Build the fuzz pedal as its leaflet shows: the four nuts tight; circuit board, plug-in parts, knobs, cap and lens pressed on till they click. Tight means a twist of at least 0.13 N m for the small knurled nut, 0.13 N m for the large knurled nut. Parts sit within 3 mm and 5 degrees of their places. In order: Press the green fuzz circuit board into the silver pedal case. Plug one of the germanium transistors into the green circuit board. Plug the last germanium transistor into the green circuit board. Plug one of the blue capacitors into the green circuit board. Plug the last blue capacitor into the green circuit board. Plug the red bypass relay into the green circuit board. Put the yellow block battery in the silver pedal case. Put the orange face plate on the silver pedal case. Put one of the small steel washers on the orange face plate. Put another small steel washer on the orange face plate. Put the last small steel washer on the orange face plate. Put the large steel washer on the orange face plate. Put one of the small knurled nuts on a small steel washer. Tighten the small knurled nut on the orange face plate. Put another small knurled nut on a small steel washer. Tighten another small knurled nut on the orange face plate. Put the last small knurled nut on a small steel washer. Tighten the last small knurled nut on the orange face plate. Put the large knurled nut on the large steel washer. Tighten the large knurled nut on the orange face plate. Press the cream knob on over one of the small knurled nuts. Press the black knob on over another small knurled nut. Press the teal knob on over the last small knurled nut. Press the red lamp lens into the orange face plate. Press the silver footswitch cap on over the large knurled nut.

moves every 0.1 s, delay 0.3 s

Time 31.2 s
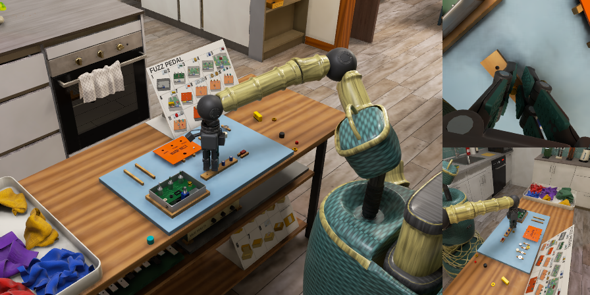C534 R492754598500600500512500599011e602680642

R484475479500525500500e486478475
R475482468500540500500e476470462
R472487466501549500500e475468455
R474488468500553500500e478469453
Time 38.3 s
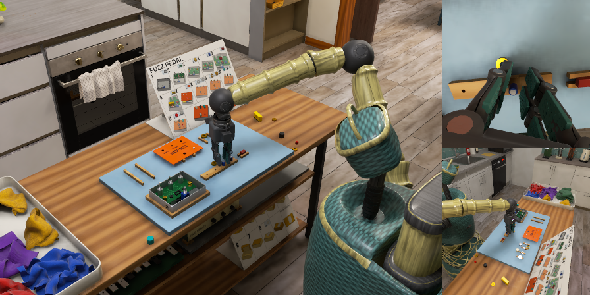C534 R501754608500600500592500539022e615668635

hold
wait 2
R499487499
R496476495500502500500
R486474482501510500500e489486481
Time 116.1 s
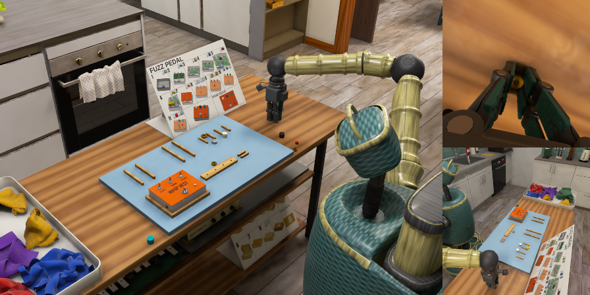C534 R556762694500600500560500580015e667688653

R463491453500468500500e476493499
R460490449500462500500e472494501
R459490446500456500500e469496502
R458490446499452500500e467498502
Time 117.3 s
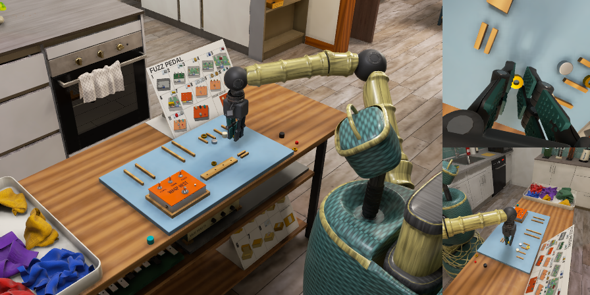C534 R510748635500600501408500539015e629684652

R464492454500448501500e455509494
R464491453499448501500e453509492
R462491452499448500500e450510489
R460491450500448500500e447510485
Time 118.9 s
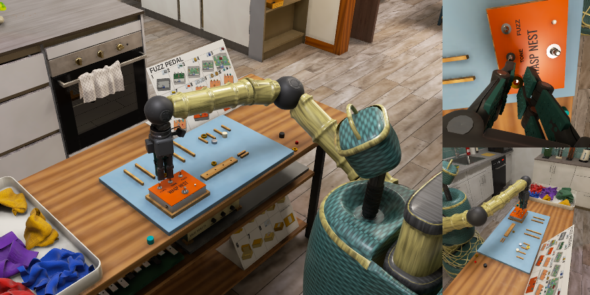C534 R454738562500600500538500407015e557697623

hold
hold
hold
hold
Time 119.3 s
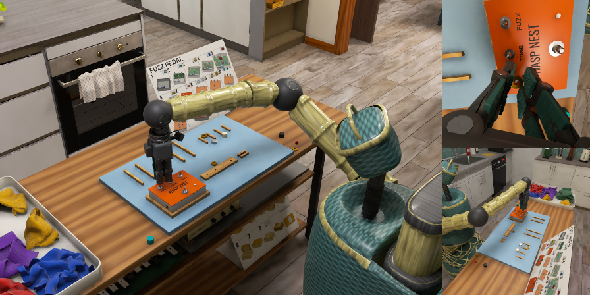C534 R454740562500600500538500407015e556698624

R501500500
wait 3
R496500499
R492500498
R491501497
R494501498
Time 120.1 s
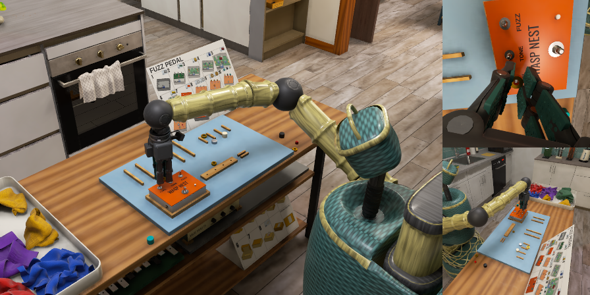C534 R454740562500600499538500407015e556698623

R497502499
R499505499e498505501
R500509500e498507503
R500511500
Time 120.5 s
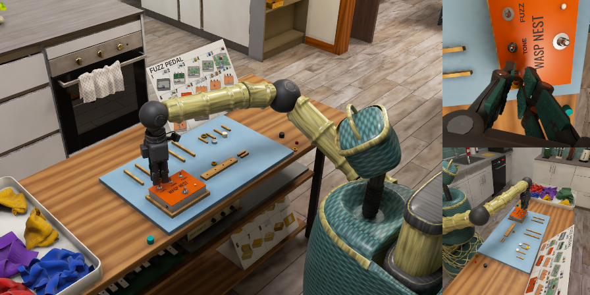C534 R451740561500600500538500407015e554698621

R500510500500499500500
R500510500500503500500
R500507500500523500500e502495499
R500502500500543500500e504486494
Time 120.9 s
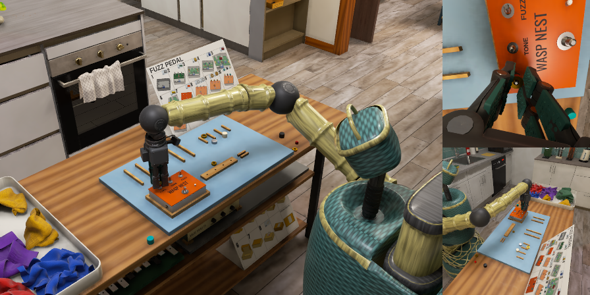C534 R451744561500600500538500408015e553701622

R499501500500552500500
R499501500500554500500e506481490
R499501500501555500500
R499501500500555500500e506480488
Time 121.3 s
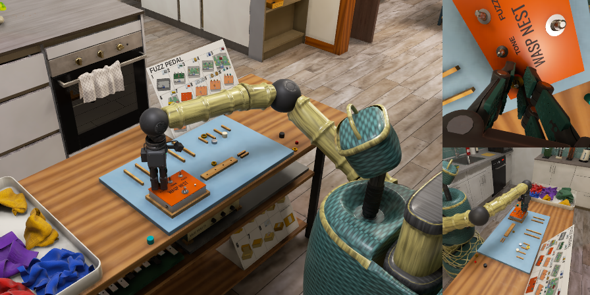C534 R451746561500600499487499401015e555696620

R499501500500555500500
R499501500501555500500e506479485
R499501500501555500500
R499501500500555500500
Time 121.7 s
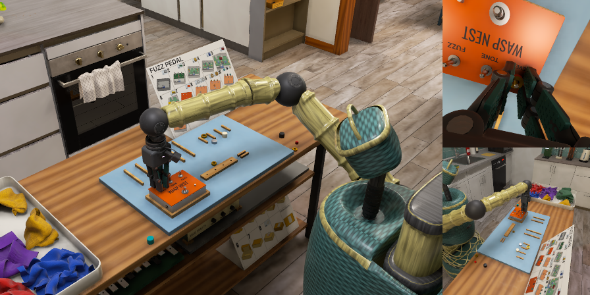C534 R451746561500600499419499442015e558687615

R499501500500557500500e506477479
R500501500501557500500
R500501500501557500500e506478475
R500501500500558499500
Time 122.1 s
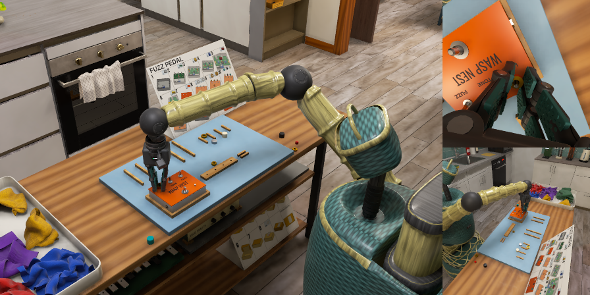C534 R451746561500600500402500521015e561677608

R500501500500560500500
R500501500501560500500e505478467
R500501500501560499500
R500501500500560499500
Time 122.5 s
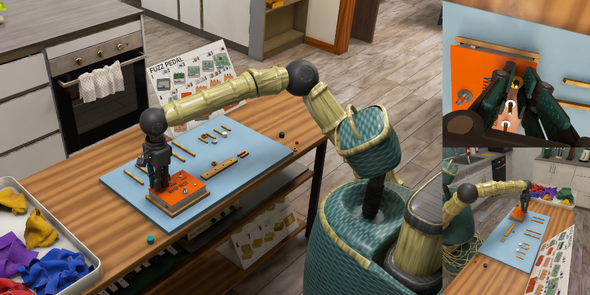C534 R450746561500600499453500588015e564667596

R501501500501558500500e503483462
R501501500501553500500
R501501500500548500500e501490471
R500501500500545499500e499496486
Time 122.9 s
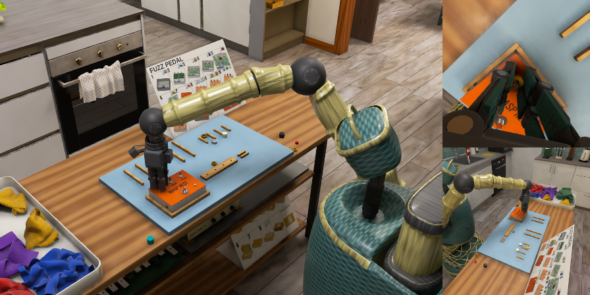C534 R450746561500600500529500596015e565661585

R500501500500545499500e499500498
R500501499500544500500e500500501
R500501499500544500500e500501502
R500501499500544500500e500500500
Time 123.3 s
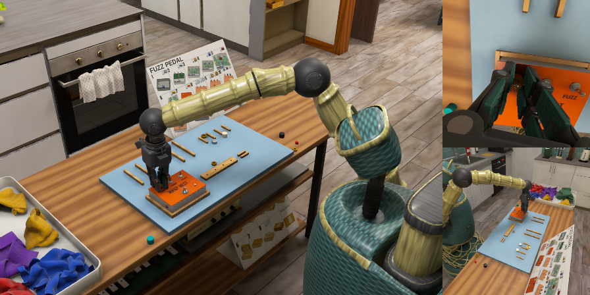C534 R450746561500600500585500553015e566657574

R500501499500542500500e500501501
R500501499500527500500e499501504
R500501499500510500500
R500501499500502500500
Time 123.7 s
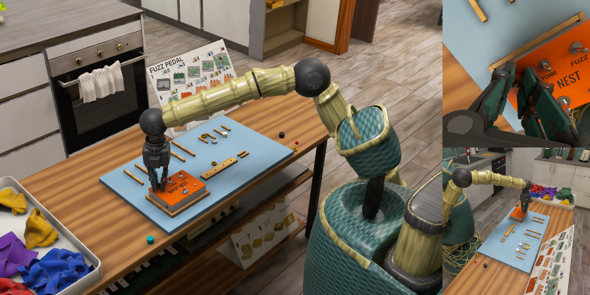C534 R450746561500600500599500490015e566657574

hold
R500501499500500500515
R500500499500499500506
R500500499500495500500
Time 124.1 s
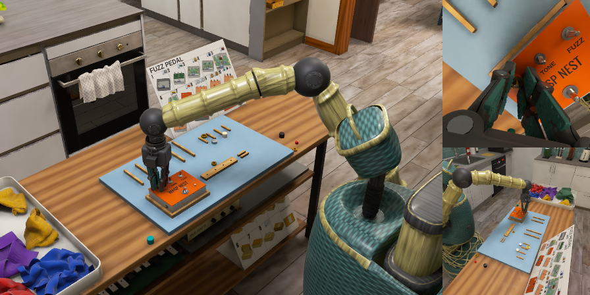C534 R450746561500600500596500473015e566657575

R500499500500476500500
R500500501500454500500e498513533
R500500501500443500500
R500500501500440500500e496519539
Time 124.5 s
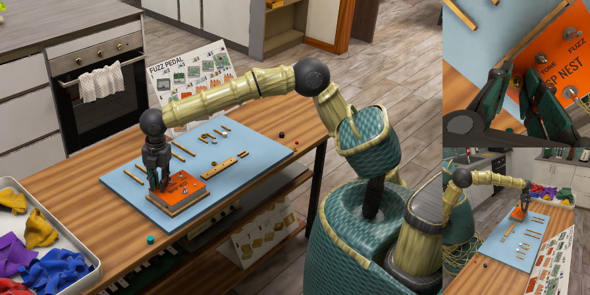C534 R450746561500600500599500488021e566658577

R500499499500440500500
R500500500500440499500e494522535
R500500500500441499500
R500500500500441500500e494524529
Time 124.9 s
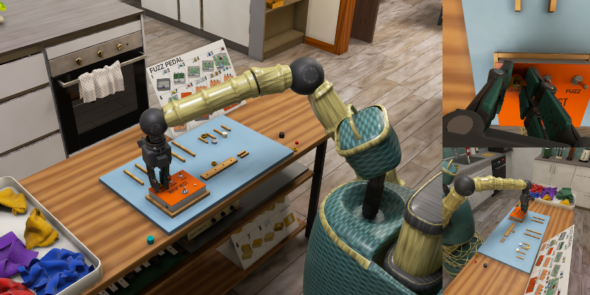C534 R450746561500600500573500568021e564666593

R500500499500441500500
R500500500500443500500e493524524
R500500500500444500500
R500501500500444500500e493524520
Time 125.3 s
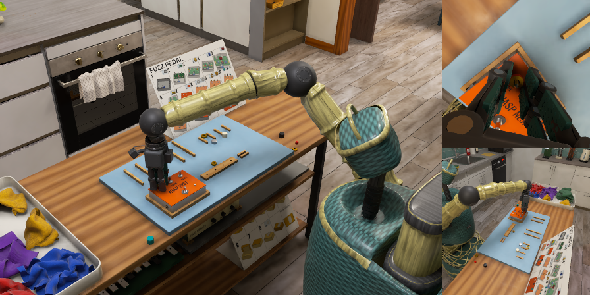C534 R451746561500600500504500600021e562673603

R500501499500444500500
R500501500500445500500e492523516
R501500500500446500500
R500500500500446500500e492522512
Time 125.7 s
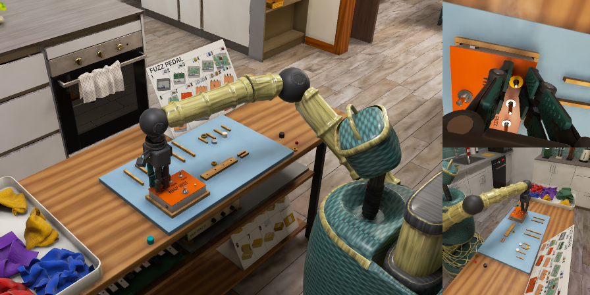C534 R450746561500600500421500562021e559685614

R500500499500446500500
R500501500500446499500e492521510
R500500500500446500500e492521509
R500500500500445500500
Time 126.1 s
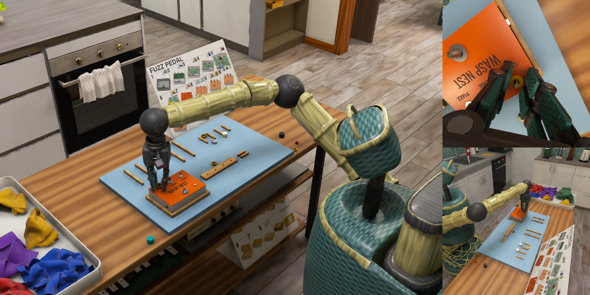C534 R451746561500600500401500486021e556695620

R500500500500446500500e493519506
R500499499500446500500
R500501500500446500500e493518506
R500500500500446500500e493518505
